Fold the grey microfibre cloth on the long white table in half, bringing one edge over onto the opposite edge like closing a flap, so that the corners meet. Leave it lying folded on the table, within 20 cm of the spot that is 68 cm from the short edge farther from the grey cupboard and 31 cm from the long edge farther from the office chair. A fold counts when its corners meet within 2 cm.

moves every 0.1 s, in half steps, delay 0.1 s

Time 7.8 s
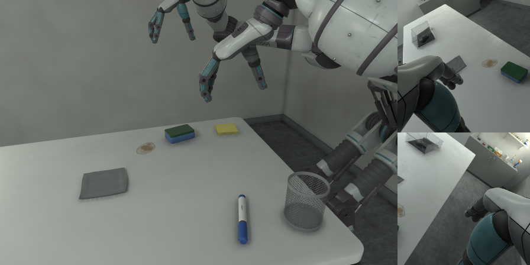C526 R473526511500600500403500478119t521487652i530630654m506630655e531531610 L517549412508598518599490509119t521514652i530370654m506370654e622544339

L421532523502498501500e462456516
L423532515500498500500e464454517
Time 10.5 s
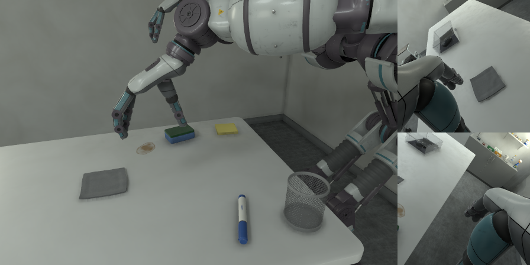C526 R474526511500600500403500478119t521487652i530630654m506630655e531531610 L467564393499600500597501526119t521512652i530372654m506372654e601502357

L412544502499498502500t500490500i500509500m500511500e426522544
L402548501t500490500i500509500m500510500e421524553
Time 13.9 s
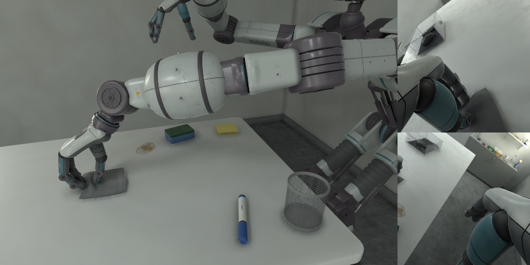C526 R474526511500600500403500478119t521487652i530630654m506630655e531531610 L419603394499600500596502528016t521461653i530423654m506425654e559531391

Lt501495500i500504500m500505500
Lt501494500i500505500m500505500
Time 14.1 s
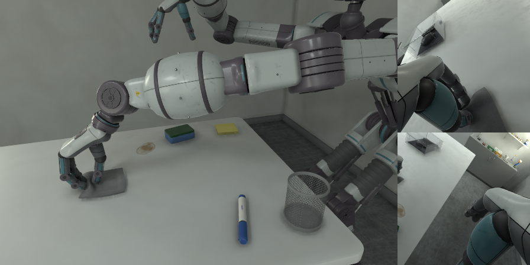C526 R473526511500600500403500478119t521487652i530630654m506630655e531531610 L419603394499600500596501528011t521458654i530426654m506428654e559531391

Lt500494500i500505500m500505500
Lt500494500i500505500m500505500
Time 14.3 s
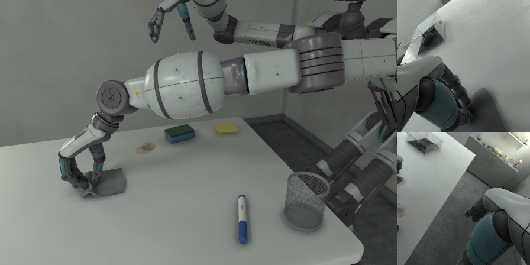C526 R473526511500600500403500478119t521487652i530630654m506630655e531531610 L419603394499600500596501528005t521456654i530428655m506431654e559531392

Lt500493499i500505500m500505500
Lt500498499i500506500m500506500
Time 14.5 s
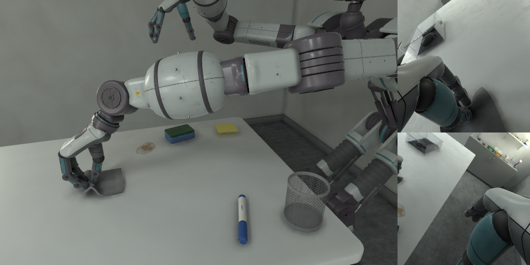C526 R473526511500600500403500478119t521487652i530630654m506630655e531531610 L419603394499600500596502528001t521454654i530431655m506434655e559531392

Li500507499
Lt501494499i500505499m500502499
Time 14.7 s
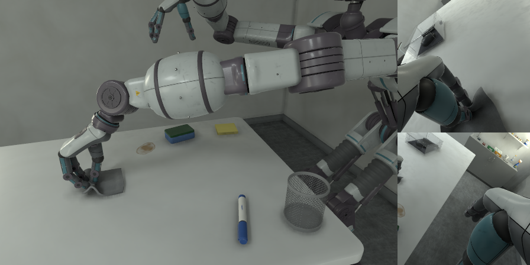C526 R473526511500600500403500478119t521487652i530630654m506630655e531531610 L419603394498600500596502528000t521454654i530432656m506435656e559531392

Lt501489497i500504498m500502498
Lt501487497i500505498
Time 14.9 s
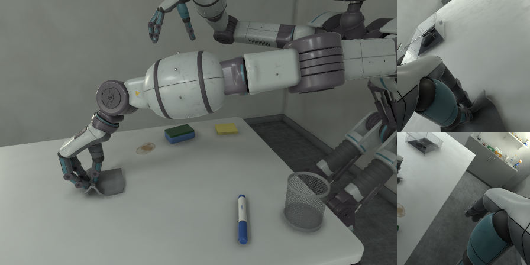C526 R473526511500600500403500478119t521487652i530630654m506630655e531531610 L419603394498600499596502528000t521455655i530434656m506437655e559531392

hold
Lm500504498
L496504498500498504500
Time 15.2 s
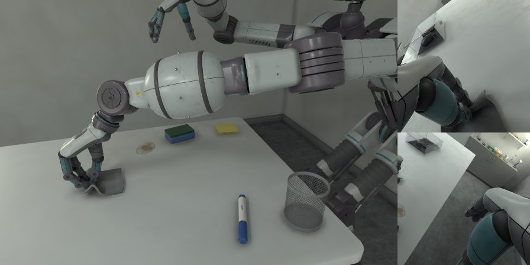C526 R474526511500600500403500478119t521487652i530630654m506630655e531531610 L419603394498600500596502528000t521454654i530433656m506436655e559531391

L495496497497498514500
L494486494493500521500t501490497m501503499
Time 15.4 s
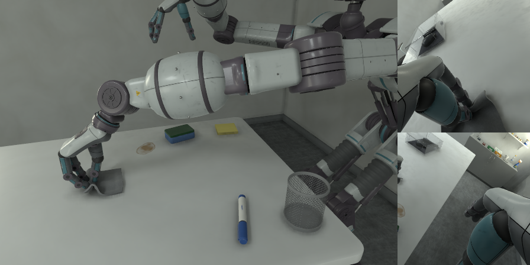C526 R473526511500600500403500478119t521487652i530630654m506630655e531531610 L419602394497600499596503529000t521453654i530433656m505436655e559531391

L497476494492500527500
L503468495492500532500i499505498
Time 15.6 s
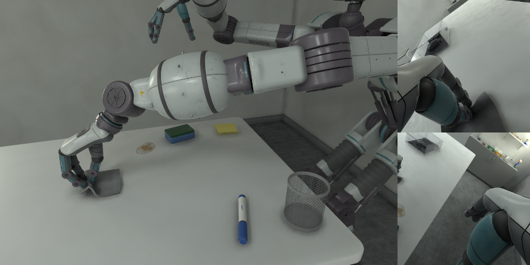C526 R473526511500600500403500478119t521487652i530630654m506630655e531531610 L418601394489599496595512528000t521453654i530433656m506436655e561529388

L513468498492500532500e537460457
L520470497490500531500
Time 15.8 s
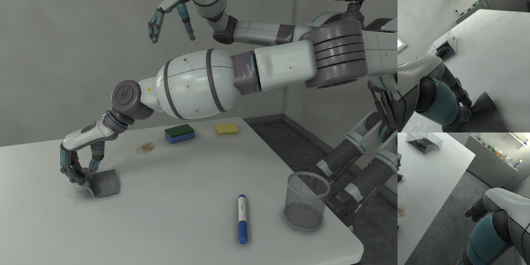C526 R473526511500600500403500478119t521487652i530630654m506630655e531531610 L418597393477597493593524528000t521453654i530433656m506435655e564526384

L526476498491500529500t501491498
L530486500494502528500
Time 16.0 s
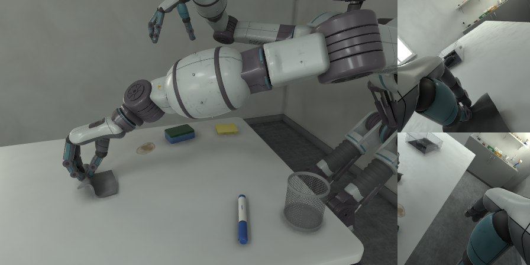C526 R473526511500600500403500478119t521487652i530630654m506630655e531531610 L419594393467594489590534527000t521453654i530433656m506435656e568522380

L531492501494502528500
L524496502495500522500
